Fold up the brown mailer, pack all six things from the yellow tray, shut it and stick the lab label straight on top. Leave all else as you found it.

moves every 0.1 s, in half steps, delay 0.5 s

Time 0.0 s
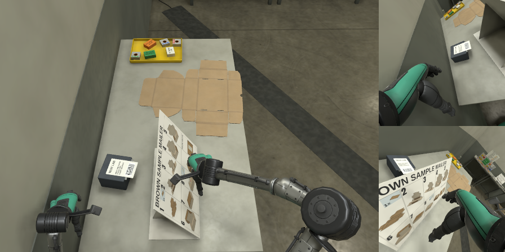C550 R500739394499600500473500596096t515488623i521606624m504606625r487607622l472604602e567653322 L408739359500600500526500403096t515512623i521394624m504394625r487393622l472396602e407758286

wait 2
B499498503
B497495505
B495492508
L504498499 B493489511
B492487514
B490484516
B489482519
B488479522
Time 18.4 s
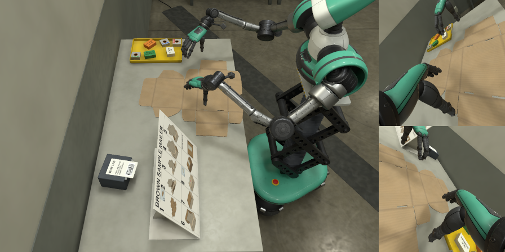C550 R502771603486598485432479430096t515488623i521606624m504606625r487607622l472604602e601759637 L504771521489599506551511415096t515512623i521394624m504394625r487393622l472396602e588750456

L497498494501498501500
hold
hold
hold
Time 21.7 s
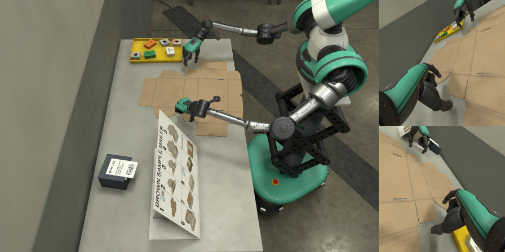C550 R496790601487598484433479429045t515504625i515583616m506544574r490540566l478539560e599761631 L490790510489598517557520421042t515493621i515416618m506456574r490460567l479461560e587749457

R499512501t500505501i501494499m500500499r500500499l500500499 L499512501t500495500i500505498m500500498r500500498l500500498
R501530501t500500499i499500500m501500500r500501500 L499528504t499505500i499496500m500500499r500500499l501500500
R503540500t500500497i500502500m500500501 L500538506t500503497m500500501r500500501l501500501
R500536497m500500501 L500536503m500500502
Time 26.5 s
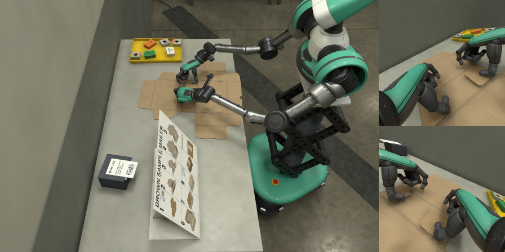C550 R491796569487590459404479483033t516514610i515581612m506544574r490540566l478539559e601771612 L490795543493590542593521469032t516485610i515419613m506456574r490460566l479461560e587757471

R538398561523472508500t499500500 L527400433480528511500t499500499
R568416565521470507500 L556418429480530511500t499498499
R601446560517472506500 L590448432483528509500t499498499
R620472549513476507500e579518565 L613470437487524507500e567492398
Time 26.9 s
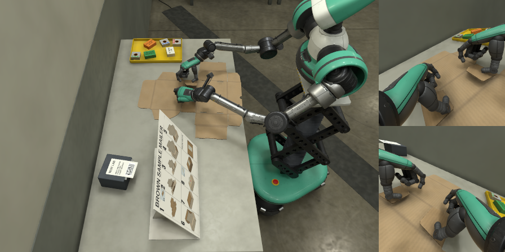C550 R490789573489591460404479481036t516512612i515581612m506544574r490540566l478539559e600770615 L489788540494591540592520467036t516489613i515419613m506456574r490460566l479461560e586755468

R633486542511478506500e598520560 L627484440490522507500e582488395
R637486540511478506500e602512559 L633486440492522506500
R636492542511478506500e608504556 L631494441492522506500
R633506539510476504500e616502545 L628510447490524507500
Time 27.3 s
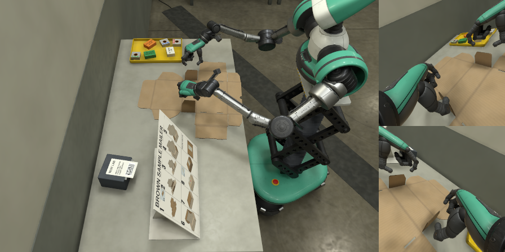C550 R503772585490595471411478460036t515512612i515582612m506544574r490540566l478539559e603766628 L498772526493595529583522448036t515488612i515419613m506456574r490460566l479461560e590749453

R616540531510476504500e619504525 L612542459489524506500
R598576521511476506500e619504505 L592578470489524506500
R567598510513478504500e595506493 L564596484490522504500
R538592501508482503500 L540590494493518504500
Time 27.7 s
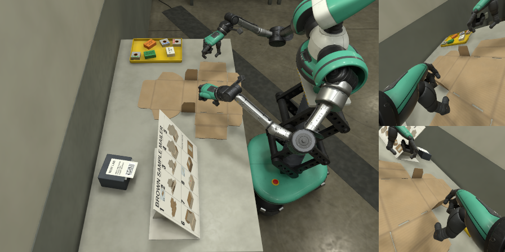C550 R529770593488597477419477447036t515512612i515582612m506544574r490540566l478539559e624769640 L524769514491597524573523436035t515488612i515419613m506456574r490460566l479461560e607746433

R514562497504490501500 L518560501496510504500
R504530499503496500500 L507528501499504501500
hold
hold
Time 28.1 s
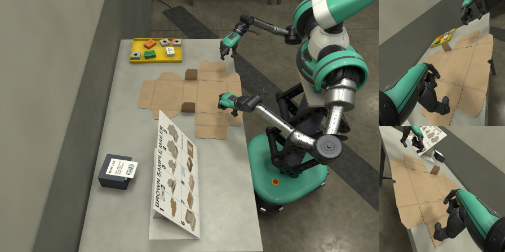C550 R549782598486597483429478433036t515512612i515581612m506544574r490540566l478539559e647770642 L542782507489598518561521424035t515488612i515419613m506456574r490460566l479461560e623739422

hold
R497516483 L494516486
R494534469 L491534475
R496540473 L494542477
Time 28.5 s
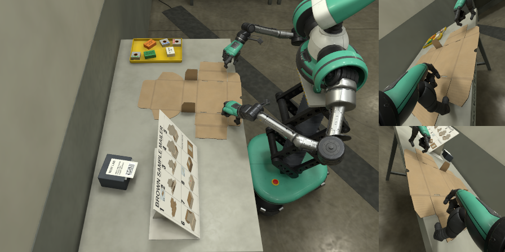C550 R551790598486598484433479429036t515512612i515581612m506544574r490540566l478539559e650771641 L545790507488598517557521421035t515488612i515419613m506456574r490460566l479461560e624740422

R499532487 L497534492
R500522494 L501520504
R499512493 L503510511
R499504487 L501502516
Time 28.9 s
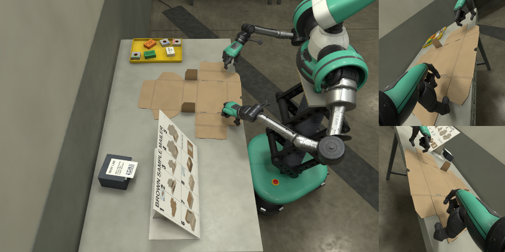C550 R550793595487598484433480429036t515512612i515581612m506544574r490540566l478539559e650772640 L544793505488598517557521421035t515488612i515419613m506456574r490460566l479461560e625741422

R500502483 L500502517t501500500
R499502482t501500500 L500502517
R497502483 L500500514
R499496487 L501496513
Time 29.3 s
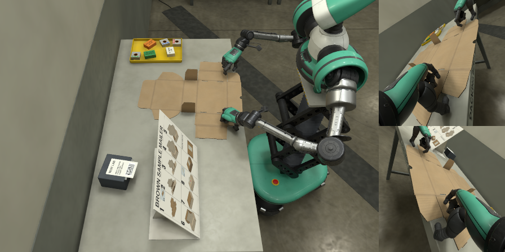C550 R550798593486598484432479429036t515512612i515581612m506544574r490540566l478539559e650773638 L544797504488598517557521421035t514488612i515419613m506456574r490460566l479461560e625742423

R499490490t504502499 L500490508t504498499
R500482492t505503499 L501484507
R500476492t506504499 L501476507t506497499
R500470489t506505498 L503470511t507496498
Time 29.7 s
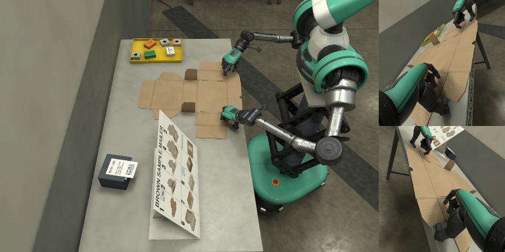C550 R550798590487598485432480429037t512510612i515581612m506544574r490540566l478539559e649773638 L544797507488598517557520420036t512489612i515419613m506456574r490460566l479461560e624744424

R500466486t507505498 L503464514t508496498
R500464480 L504462521
R500466475t508505498 L504464527t509496498
R500470469t508505498 L504470533t509496499
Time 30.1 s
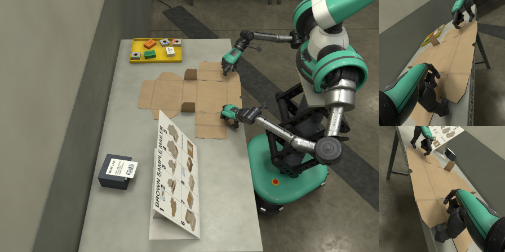C550 R549795590487598485433480429038t512509612i515581612m506544574r490540566l478539559e648773638 L544795507488598516557520420037t511490612i515419613m506456574r490460566l479461560e624743424

R498476473e484510487 L504478527
R500500506t508504499 L503502494t509497500
R502526541t507502500 L498528459t509499501
R504550549t505501501 L498552448
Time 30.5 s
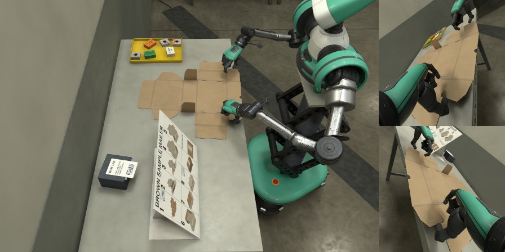C550 R549788588486598485433480429037t512511611i515581612m506544574r490540566l478539559e645773639 L544787509488598516557520420036t512488611i515419613m506456574r490460566l479461560e622742424

R504560533t499499502 L500560463t499501501
R501552507t495497502 L501552487t494502501
R497534489t495497501 L500536508t494502501
R494516477 L499516524
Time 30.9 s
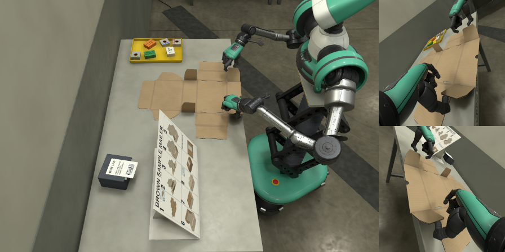C550 R549787589487598485433480429032t520515609i515581612m506544574r490540566l478539559e645773639 L544787508489598517557520420033t520485610i515419613m506456574r490460566l479461560e623741423

R497502472500502500500t498499500 L499504530
R498488473497508497500 L499490527503494497500t499501500
R497476475491514494500 L499478524506484491500
R494462475487524490500 L496462524510476487500
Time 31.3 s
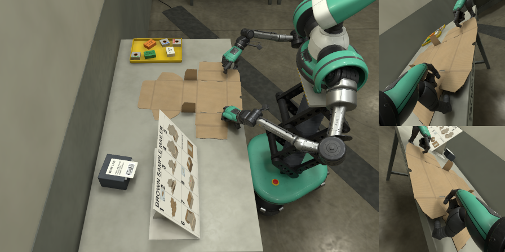C550 R550797592487598484433479429034t517513611i515581612m506544574r490540566l478539559e650773638 L544797505488598517557521421034t517487611i515419613m506456574r490460566l479461560e625742423

R491450469484530487500 L494450531514470486500
R490450459480534486500e481524456 L495452542517466486500
R490462451479534487500t501500500e484526445 L497464554518464484500
R490480445477536489500 L497480559520464486500
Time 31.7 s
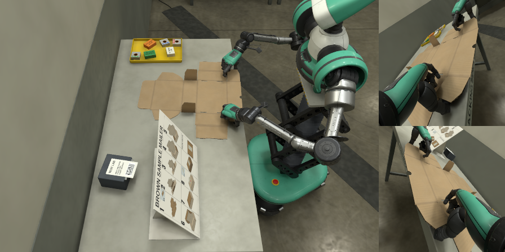C550 R549796586488598483429479433035t515512611i515581612m506544574r490540566l478539559e648775635 L544796510490598519561521424035t515488611i515419613m506456574r490460566l479461560e624746425

R490498442479536490500 L497496562521466487500
R490516445479536493500t502501500 L500516559521466490500t501499500
R493528451480532494500e528512449 L500530554520466491500t502499500
R497540458486520497500e523504480 L502540544514478494500
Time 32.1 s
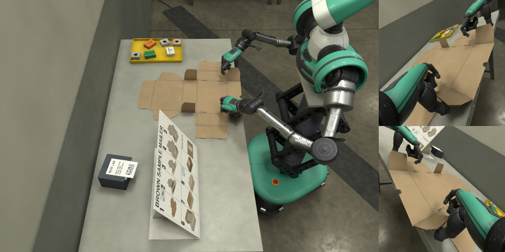C550 R547787578491596472414479453036t514512612i515581612m506544574r490540566l478539559e645779627 L543787518495596527579521442035t514488611i515419613m506456574r490460566l479461560e621750429

R498546465e516500496 L502544535
R498548476e513500496 L500544525t501500500
R499540484500502500500t501501499e511500491 L500540514
R500526492 L500526506
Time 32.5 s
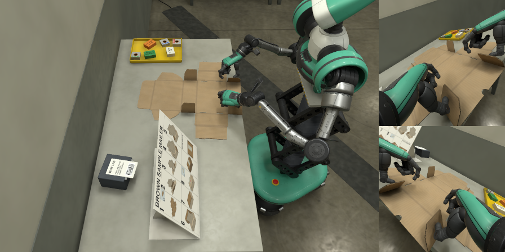C550 R545788567489591461405479478036t515512612i515581612m506544574r490540566l478539559e647783615 L543789530495592540591520465035t515488611i515419613m506456574r490460566l479461560e622762438

R500516497t500499501 L500518500
R497482508t500497503 L497484492t499504503
R497444523501498501500t500496504 L497448477499500501500
R497410542509488506500t500496502 L494412458492510506500t498504502
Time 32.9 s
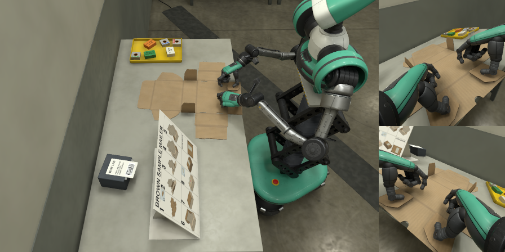C550 R544796562488590459404479482034t516513610i515581612m506544574r490540566l478539559e650783614 L543795536494590543593521469034t516486610i515419613m506456574r490460566l479461560e623767444

R502400561517478506500t500498501 L494402438483522509500t499502501
R500410585521470507500t500500499 L488410415480530511500t499500500
R495428605523468508500e456466578 L481428400480532511500t500499499
R491452623520470508500e478464571 L475448383483530511500
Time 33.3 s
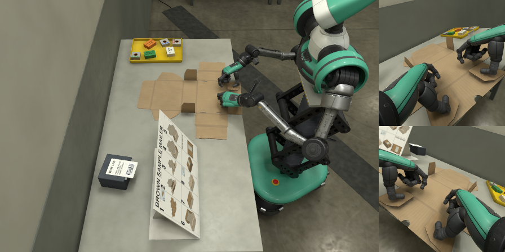C550 R544792563488591459404480482035t516512611i515581612m506544574r490540566l478539559e648783615 L543792534495591542593520469035t516488612i515419613m506456574r490460566l479461560e623766442

R489470630514474508500e493466561 L473468371486526511500
R486490633514474508500t500501500e502466555 L467490366487526510500
R484512627514472508500e502470544 L461512374487528510500
R476550603516470510500e500480528 L454546401486530511500
